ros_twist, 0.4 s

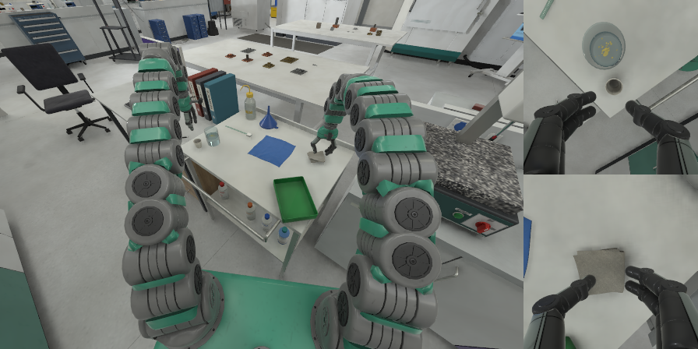R 743 -213 44, -1 0 -100, 7 -100 -1, 41, tips 0 -30 146, 12 28 147, -12 28 147. L 758 454 143, 3 1 -100, -97 -25 -3, 41, tips 0 29 145, 12 -28 147, -12 -29 147. Camera 28 9 639, 66 8 -75, 12 -99 0

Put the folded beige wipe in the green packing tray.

right_twist: {linear: {x: -0.004, y: -0.008, z: -0.055}, angular: {x: 0.00, y: 0.01, z: -0.09}}
right_gripper: {position: 0.041}
right_thumb: {thumb_x: 0.000, thumb_y: 0.000, thumb_z: 0.000}
right_index: {index_x: 0.000, index_y: 0.000, index_z: 0.000}
right_middle: {middle_x: 0.000, middle_y: 0.000, middle_z: 0.000}
left_twist: {linear: {x: 0.000, y: 0.000, z: 0.000}, angular: {x: 0.00, y: 0.00, z: 0.00}}
left_gripper: {position: 0.041}
left_thumb: {thumb_x: 0.000, thumb_y: 0.000, thumb_z: 0.000}
left_index: {index_x: 0.000, index_y: 0.000, index_z: 0.000}
left_middle: {middle_x: 0.000, middle_y: 0.000, middle_z: 0.000}
